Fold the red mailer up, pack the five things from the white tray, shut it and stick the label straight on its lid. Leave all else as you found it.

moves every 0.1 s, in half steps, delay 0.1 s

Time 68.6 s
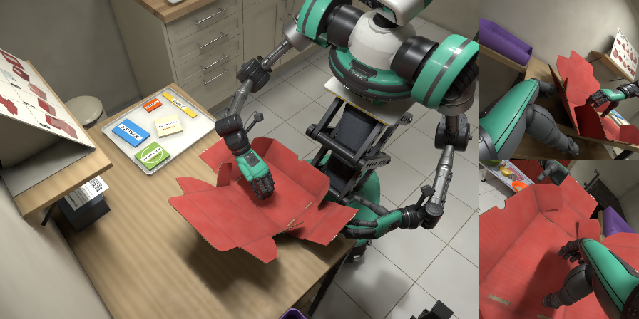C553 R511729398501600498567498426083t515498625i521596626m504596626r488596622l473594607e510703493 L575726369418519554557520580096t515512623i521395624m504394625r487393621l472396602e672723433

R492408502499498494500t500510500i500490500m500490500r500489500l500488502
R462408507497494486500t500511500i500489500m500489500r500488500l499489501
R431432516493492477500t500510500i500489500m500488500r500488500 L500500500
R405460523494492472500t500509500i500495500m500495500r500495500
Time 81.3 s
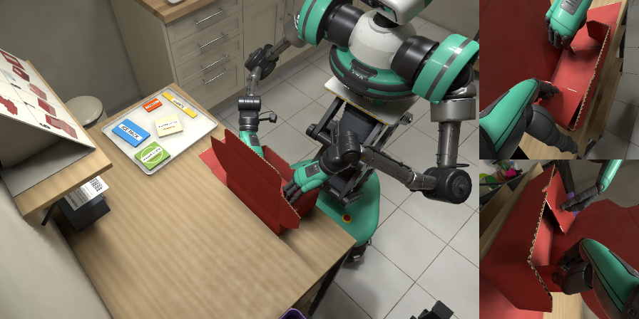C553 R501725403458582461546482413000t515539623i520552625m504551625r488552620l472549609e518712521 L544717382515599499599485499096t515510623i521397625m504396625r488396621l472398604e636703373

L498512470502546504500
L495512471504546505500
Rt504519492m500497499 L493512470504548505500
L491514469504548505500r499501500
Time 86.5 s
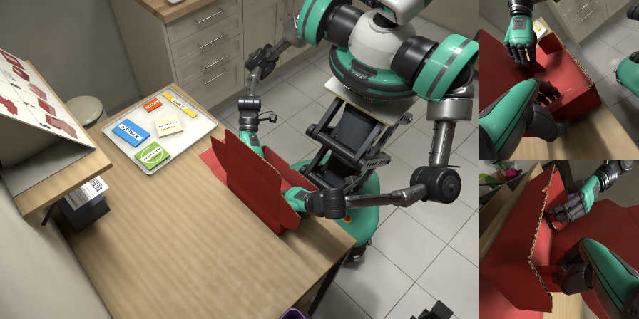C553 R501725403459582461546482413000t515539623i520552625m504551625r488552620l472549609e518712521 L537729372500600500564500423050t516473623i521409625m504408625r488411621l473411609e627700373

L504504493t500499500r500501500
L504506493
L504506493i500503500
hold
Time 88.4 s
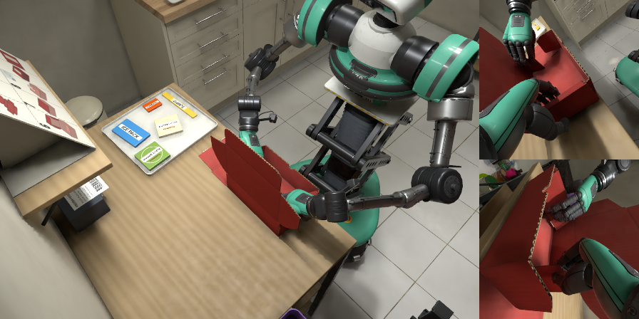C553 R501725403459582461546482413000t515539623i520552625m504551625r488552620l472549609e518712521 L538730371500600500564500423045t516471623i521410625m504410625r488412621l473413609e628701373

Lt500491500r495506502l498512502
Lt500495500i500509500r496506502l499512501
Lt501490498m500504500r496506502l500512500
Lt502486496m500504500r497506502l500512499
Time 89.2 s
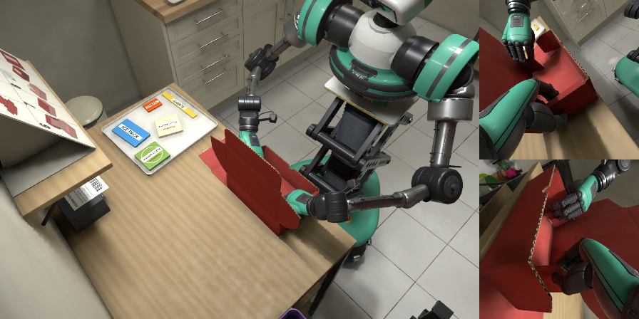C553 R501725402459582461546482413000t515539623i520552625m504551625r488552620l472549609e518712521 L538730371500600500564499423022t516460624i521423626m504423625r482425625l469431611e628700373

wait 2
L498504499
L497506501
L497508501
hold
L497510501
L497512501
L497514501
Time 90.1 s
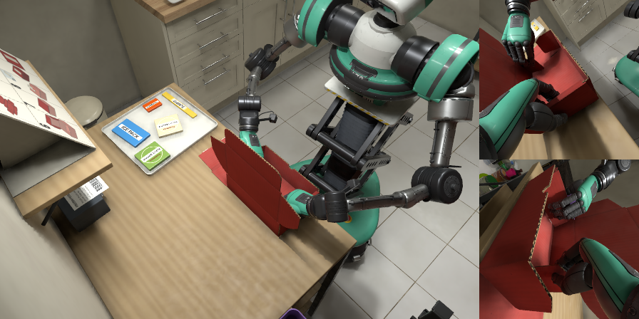C553 R501725403458582461546482413000t515539623i520552625m504551625r488552620l472549609e518712521 L538730371500600499564499423022t516461625i521425626m504423625r483427625l469433611e628700373

L497514501
hold
hold
L498512499508498503500
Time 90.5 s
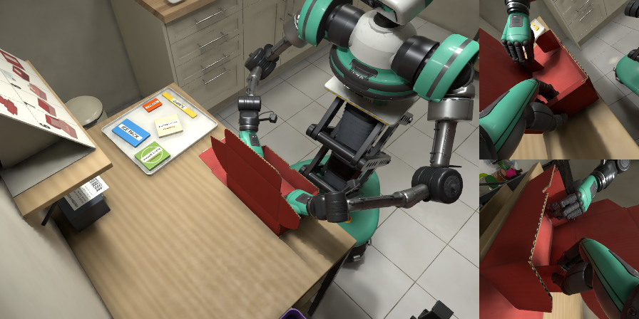C553 R501725403458582461546482413000t515539623i520552625m504551625r488552620l472549609e518712521 L538730371500600499564500423022t516461625i521425626m504423625r483427625l469433611e628701373

L499510497514498509500
L501510498517498511500
L499508497516498512500t498499499
L498506499514498511500t497500499
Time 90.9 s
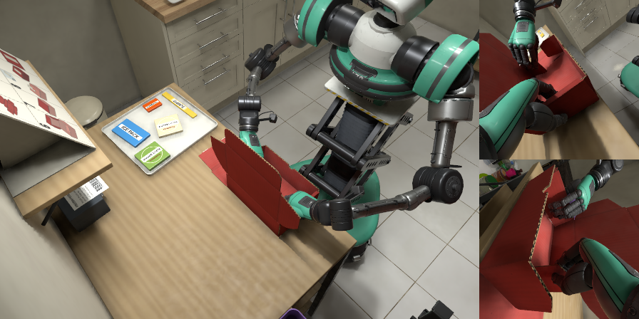C553 R501725403459582461546482413000t515539623i520552625m504551625r488552620l472549609e518712521 L538730371493599508563511423022t516461625i521425626m504423625r483428625l469433611e629702374

L499506497514496511500t496502499r500502500
Lt496499498r500502500
L500502496503498502500t498494497
L500502496t499487496
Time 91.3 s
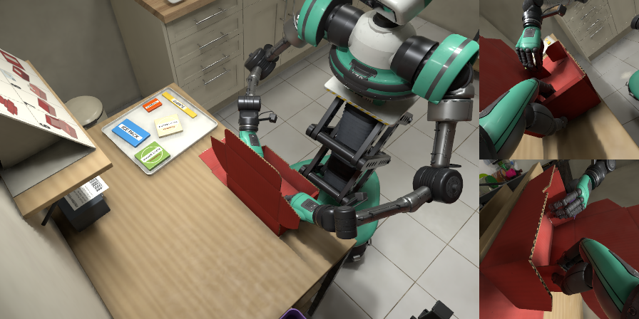C553 R501725403459582461546482413000t515539623i520552625m504551626r488552620l472549609e518712521 L537731371487598515562520424027t512466624i521425626m504423625r483430625l469434611e631704375

hold
hold
Lt499494500i500504500m500505500r503497499l502501499
Lt501486497i501506501m499506502r504512497l504510498
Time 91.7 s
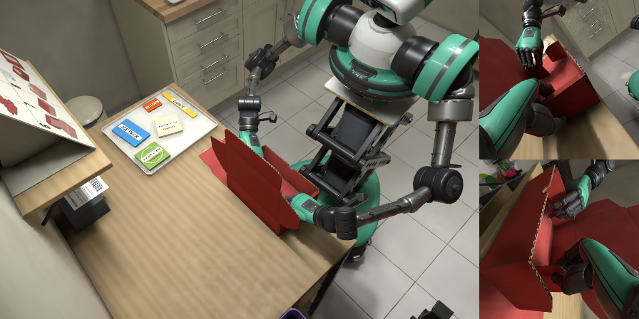C553 R501725403459582461546482413000t515539623i520552625m504551625r488552620l472549609e518712521 L538731371487598515562520424025t512464624i521425626m504423625r483430625l469434611e631704375

Li502506501m499507501r503512497
Li501507501m500508500r502512496
Li500509499m500510498r502512496l503507498
Li499510498m500510498r502512495l503507498
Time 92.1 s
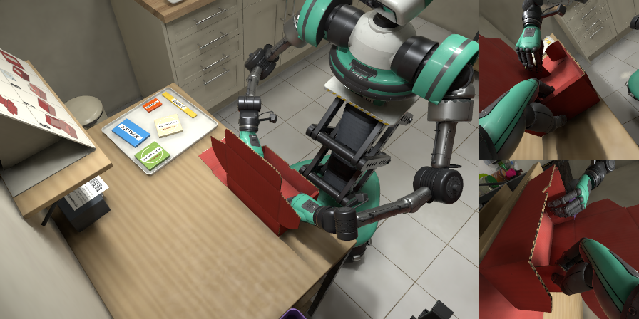C553 R501725402459582461546482413000t515539623i520552625m504551625r488552620l472549609e518712521 L538731371487598515562520424013t513463625i522435627m504435626r487437623l470437611e631704375

Li499511498m500509498r502512495
Lt500486496i499510498m501509498r502512495
hold
hold
Ll502505499
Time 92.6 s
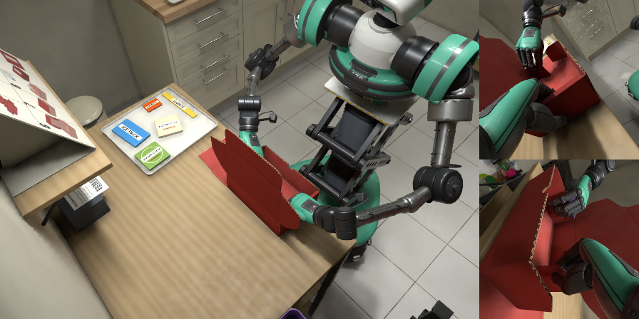C553 R501725403459582461546482413000t515539623i520552625m504551626r488552620l472549609e518712521 L538731371487598516562520424008t513465626i522441626m504441626r488442622l471441610e631704375

Lt500484495l503506498
L499502497500498500500l503506498
L499504497496498495500l503507498
L498504499491498492500l503507498
L498506499488498490500
L498508499488498490500
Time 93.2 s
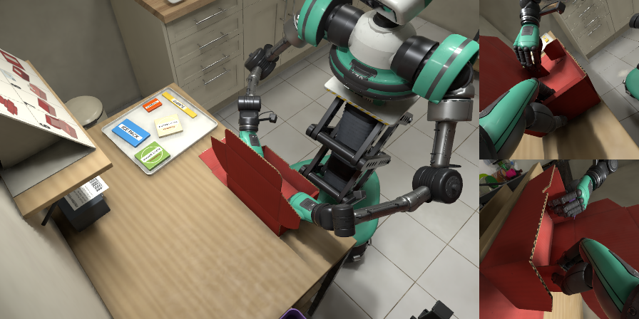C553 R501725403459582461546482413000t515539623i520552625m504551626r488552620l472549609e518712521 L537731371492599511563513423008t513465626i522442626m504442625r488442621l472442609e630702374

L498508499488498490500
L498510499488498490500
L498512499489498488500
L498512499489498488500
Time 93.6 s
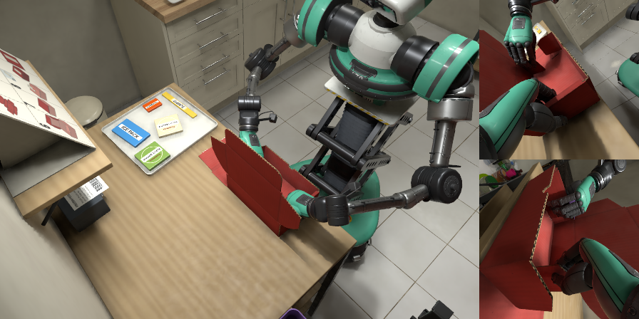C553 R501725403459582461546482413000t515539623i520552625m504551626r488552620l472549609e518712521 L537731372498600502563503423008t513465626i522442626m504442625r488443621l472444609e628701373

L499512497493498493500
hold
L501512494499498497500
hold
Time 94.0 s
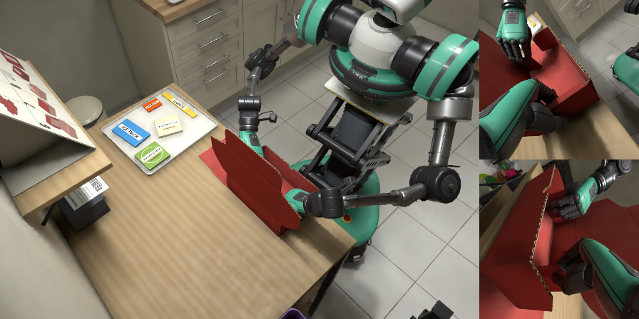C553 R501725403459582461546482413000t515539623i520552625m504551626r488552620l472549609e518712521 L537731372503600496564495423008t513466626i521443626m504443625r488444620l473445609e627700373

hold
L503510495508498505500l501502499
L504508493514498511500
L505506492516498512500
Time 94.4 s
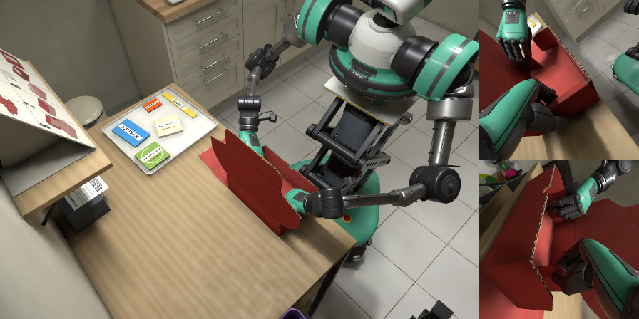C553 R501725403459582461546482413000t515539623i520552625m504551626r488552620l472549609e518712521 L537731372500600499564499423008t513466626i521443626m504443625r488444620l473445609e628701373

L505504492518498513500
L503502492518498513500
L503502492516498512500
L501502494511498509500
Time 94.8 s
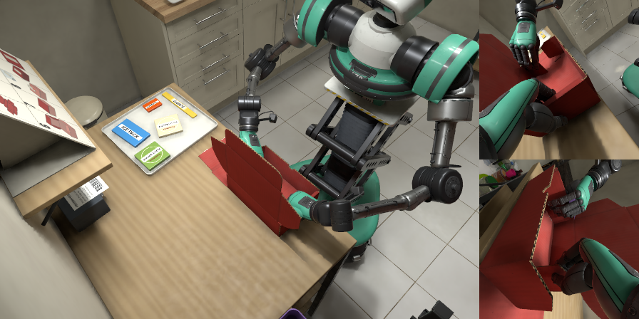C553 R501725403459582461546482413000t515539623i520552625m504551626r488552620l472549609e518712521 L537731371491599511563515424008t513465626i521442626m504442625r488443621l473443609e630703375

Ll502506498
Ll503507497
Ll503508497
L500500496t501483494i499508497m500510495r501510495
Lt504475490i499511496m501512494r501512494l504509496
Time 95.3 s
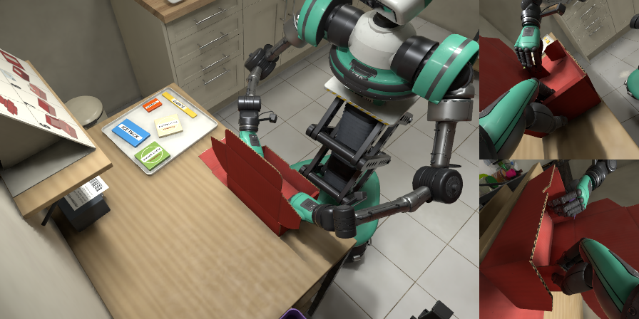C553 R501725403459582461546482413000t515539623i520552625m504551626r488552620l472549609e518712521 L538731371488598514562518424008t513465626i521442626m504442625r488443621l473442609e631704375

Li499510496m501511494r501511495
Lt503473490m501509495
L499500497
Li500508497l502508497
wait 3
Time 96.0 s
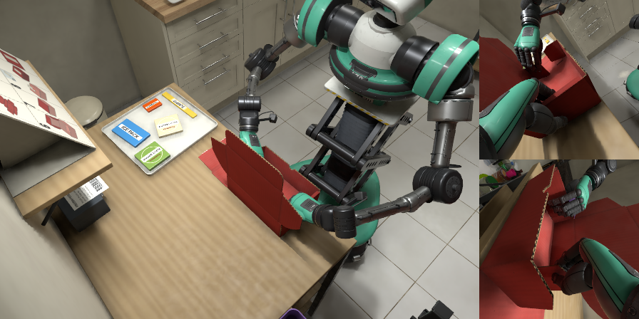C553 R501725402459582461546482413000t515539623i520551625m504551626r488552620l472549609e518712521 L538731371489598514562518424006t513466626i522445625m505445624r488445620l473445608e631704375

hold
L498502499495496497500
L496504500488496490500
L496506500486498489500
L497508501486498489500
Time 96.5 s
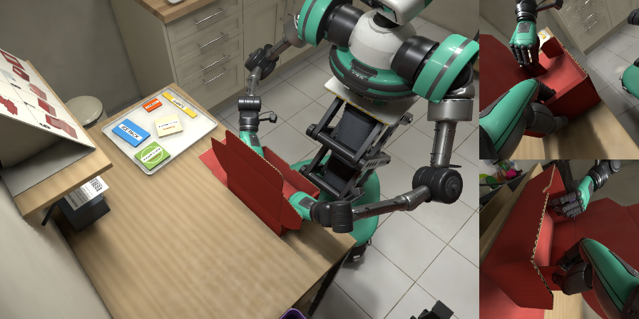C553 R501725403459582461546482413000t515539623i520551625m504551626r488552620l472549609e518712521 L538731371494600508563510423006t514466626i522445625m505445624r488446620l474446608e630703374

L497508501485496486500
L497510501485496486500
L497512501487498487500
L497514501486498489500l503505498
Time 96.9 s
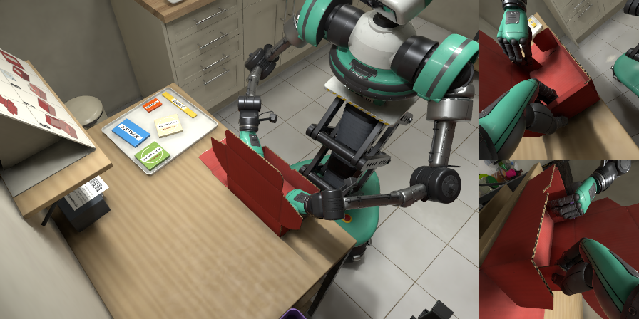C553 R501725403459582461546482413000t515539623i520551625m504551626r488552620l472549609e518712521 L537731372505600494563493423006t514467626i522446625m505446623r488447619l474449607e626700373

L498512499491498492500l503505497
L499512497l503505497
Lr501506497l503505497
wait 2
L501510494505498503500
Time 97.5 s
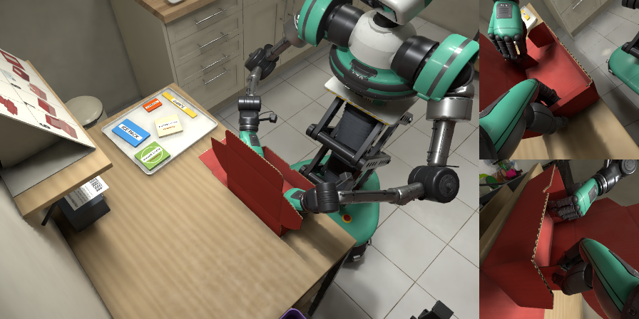C553 R501725403459582461546482413000t515539623i520551625m504551626r488552620l472549609e518712521 L537731372508599490563487423006t514467626i522446624m505446623r489448619l475450606e625699373

L505508492510498506500
L507506488511498509500
L507504488511498509500
Rt505520492r500498499 L507504488512498510500
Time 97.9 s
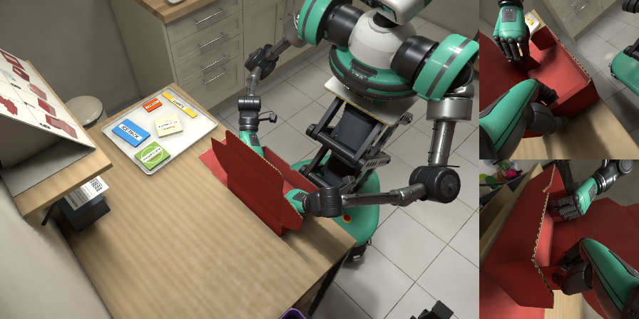C553 R501725403459582461546482413000t515539623i520551625m503552626r488553620l472549609e518712521 L537731371504600495563494423006t514467626i522446625m505446623r489447619l475450606e627700373

L507502488512496510500
L507500485511496509500
L505500489511498509500
L503500492
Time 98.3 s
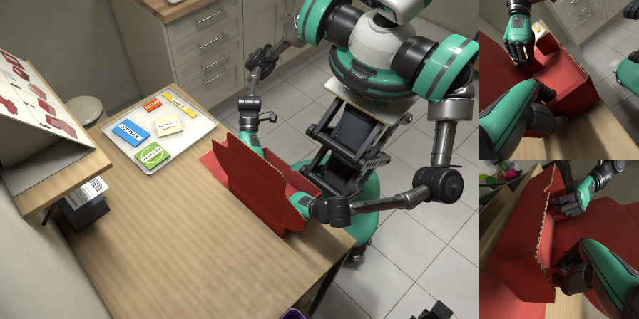C553 R501725402459582461546482413000t514539623i520550624m503552626r488554620l472549609e518712521 L539731370497600503563504423006t514467626i522445625m505446623r489447619l475448606e629701373

L501500494503496502500
hold
Rr501495498
hold
L500500496
Lt501479493i499506498m500506497r500505498l501504498
Lt500493498i500502499m500502499r500502499l501502499
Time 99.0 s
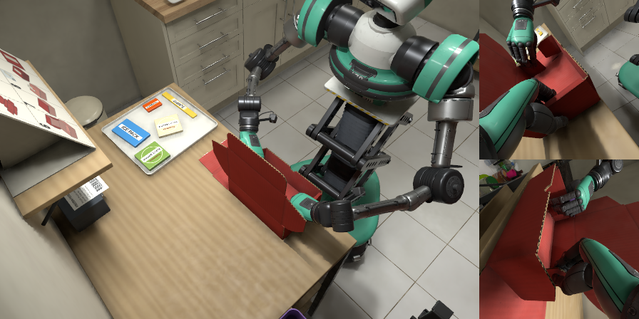C553 R501725402459582461547482413000t514538623i520550624m503552626r488554621l472549609e518712521 L539731370496600506563507423006t514467626i522445625m505445624r489446620l475447607e630702373

Lt500501500i500499500m500499500r500499500l500499500
Lt500501500i500499500m500499500r500499500l500499500
Rt507521491i498479488r500495497 Lt500502500i500498500m500499500r500499500l500499500
Lt500502500i500498500m500498500r500498500l500499500
Lt500506500i500495500m500494500r500496500l500497500
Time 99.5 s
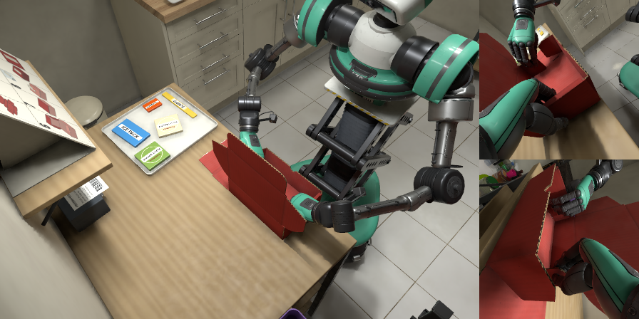C553 R501725402459582461547482413000t514538623i521549624m503552626r488554620l472549609e518712521 L539731369495600506564508423011t514469626i522442625m505443624r489444620l475445607e630702373

Lt501508499i500489500m500491500r500492500l498490501
Li499491500m499488501r499486501l498488502
Lt501503499i499494500m499493501r499490501l498488502
Lr499496501
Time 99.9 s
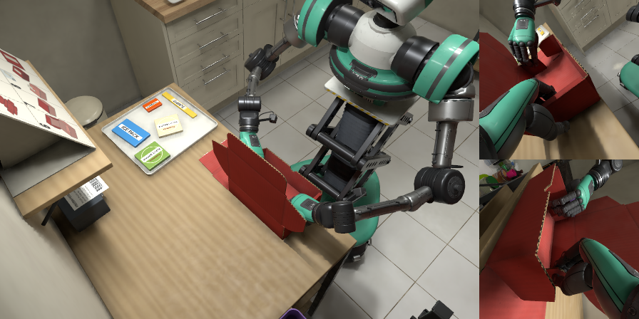C553 R501725402459582461547482413000t514538623i521549624m503552626r488554620l472549609e518712521 L539731369495600506564508424030t515477625i521432625m504431625r488431621l473432609e631702373

hold
Lt500499500
L500504500
L500510500r500499500
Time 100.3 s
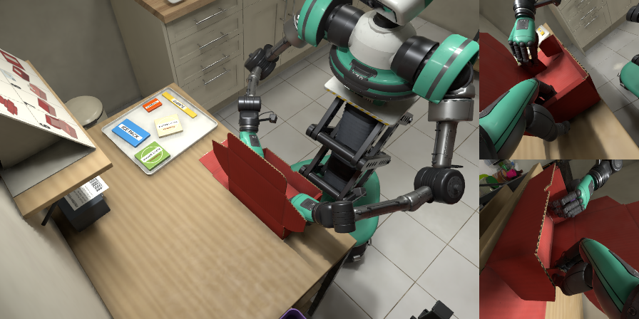C553 R501725402459582461547482413000t514538623i521549624m503552626r488554620l472549609e518712521 L539731369495600506564508424030t515476625i521430625m504430625r487431621l473429610e631702373

L497514501
L497518501
L498516499
L498512499
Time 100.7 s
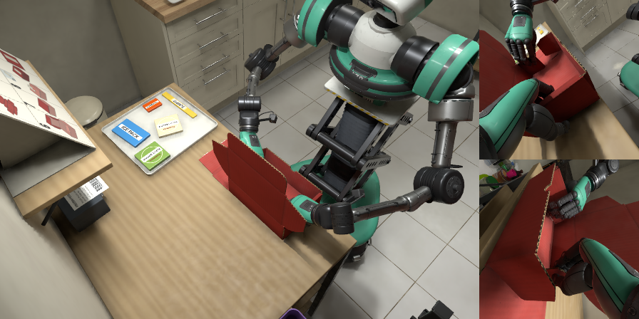C553 R501725402459582461547482413000t514538623i521549624m503552626r488554620l472549609e518712521 L539734370495600506564508424030t515476625i521430625m504430625r487430621l473429610e631703374

Rt508522491
hold
Li500501500m500501501
hold
Lt501492500i500499500m500508500r500508500l499507500
Lt502480497i500499500m500500499r500512496l500511499
Lt503477494i500506500m500508499r500512496l500511498
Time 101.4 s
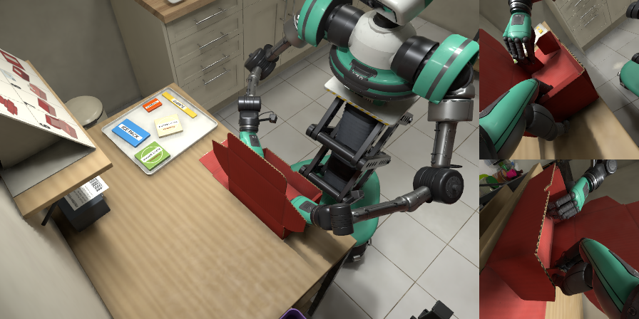C553 R501725402459582461547482413000t515538623i521549624m503552626r488554620l472549609e518712521 L539735370495600506564508424028t515474625i521430625m504432626r487432622l473430610e631703374

Lt504475492i501513497m500512495r500512495l502511498
Lt504473489i501513497m501512495r500511495l503510497
Lt502473488i500512496m501512494r501511495l503510496
Lt502472486i499512495m501511494r502511494l503510496
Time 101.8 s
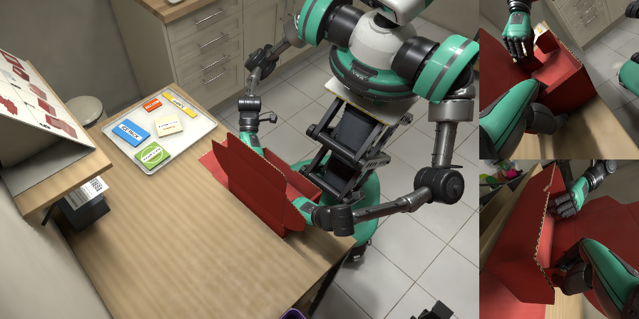C553 R501725402459582461546482413000t515538623i521549624m503552626r488553620l472549609e518712521 L539735369495600506564508424005t518461623i522441623m504442623r486443618l474443608e631703374

Li499512495m500511494r502510495l503510496
Li499510495r502508495
Lt501471485i499509496
hold
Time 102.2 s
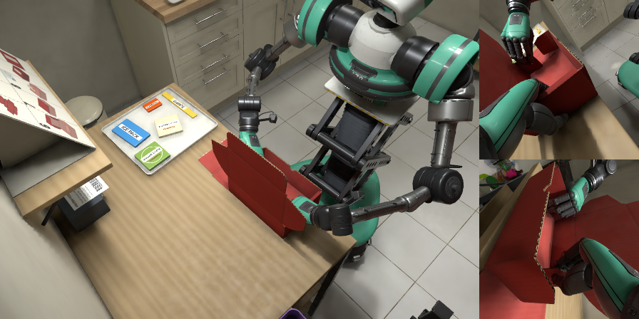C553 R501725402459582461546482413000t515538623i521549624m503552626r488554620l472549609e518712521 L539735370496600506563507423003t518463624i522444622m504445622r488445616l474446607e630703374

hold
L496502500497496498500
L496504500492496495500
L494504501488496493500
L494506501489496491500
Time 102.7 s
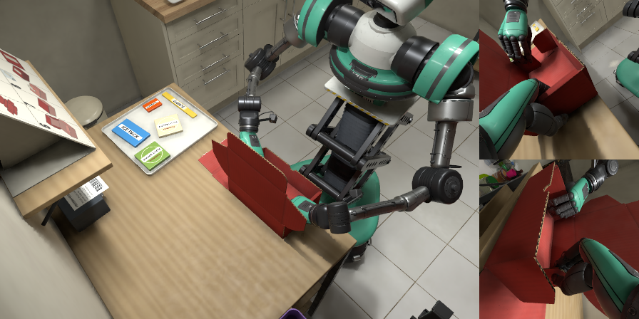C553 R501725402459582461546482413000t515538623i521549624m503552626r488554620l472549609e518712521 L539735370499600502563502423003t518463623i523444622m504445621r488446616l474447607e629702374

L494508501489496491500
L496508500489498491500
L497510501491498492500
L497512501494498494500l503506497
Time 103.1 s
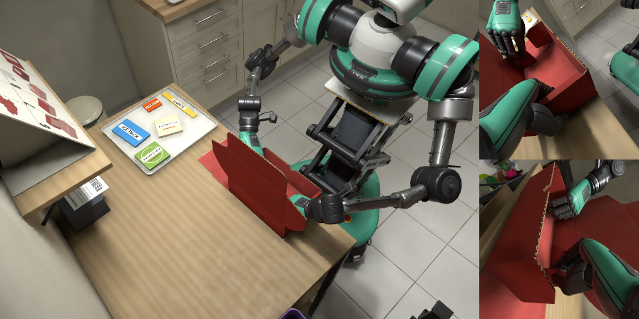C553 R501725402459582461546482413000t515538623i521549624m503552626r488554620l472549609e518712521 L539735370506600493563491423003t518463624i522445622m504446621r488447615l475449606e627700373

hold
L498512499498498499500r501506497l503506497
Lr501507496
Rt508523491r501495497 Ll503506496
